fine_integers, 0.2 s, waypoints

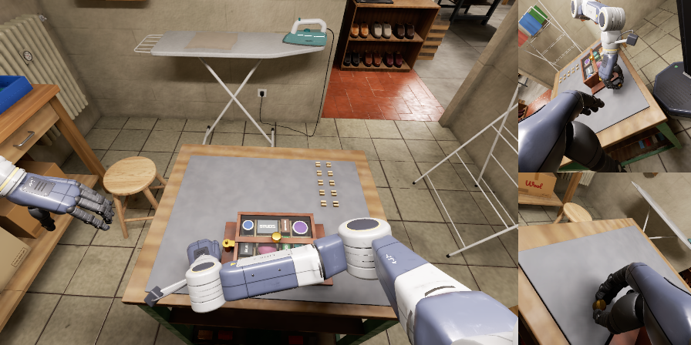R 387 121 27, 5 1 -100, 96 27 5, 13, tips 15 33 125, 24 61 126, 6 61 126, -10 40 66, -22 39 60. L 430 364 211, 0 0 -100, 3 100 0, 96, tips 15 12 123, 21 -106 124, 4 -106 125, -13 -107 122, -28 -104 102. Base. Camera 112 -5 697, 67 -6 -74, -9 -100 0
38685,12127,2741,18716,24800,597,1323,1527,3254,12479,2387,6060,12577,627,6094,12568,-1032,4005,6581,-2154,3874,5964,42975,36432,21107,455,31400,-20,9600,1502,1198,12309,2109,-10566,12423,400,-10619,12530,-1254,-10690,12154,-2814,-10436,10222,0,0,0

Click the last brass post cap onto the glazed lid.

38686,12115,2762,18716,24799,593,0,1827,5854,11379,2187,4860,12077,527,5093,11968,-1033,4007,6292,-2068,3875,5680,42970,36410,21117,456,31401,-8,9600,1501,1197,12309,2111,-10565,12424,400,-10619,12530,-1256,-10691,12154,-2816,-10436,10223,-2,-1,-1
